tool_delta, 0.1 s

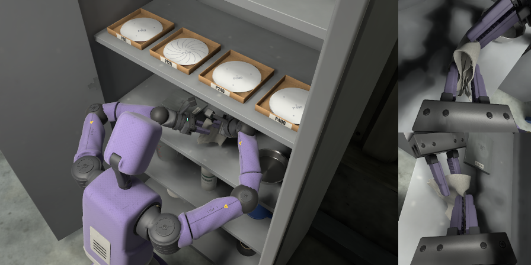R 58 972 897, -49 58 65, 32 -57 75, 3. L 23 1008 908, 91 41 2, 2 0 -100, 18. Camera 1110, 0 75 66, 100 0 0

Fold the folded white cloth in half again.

R500500500500500500502 L499501498500500500495
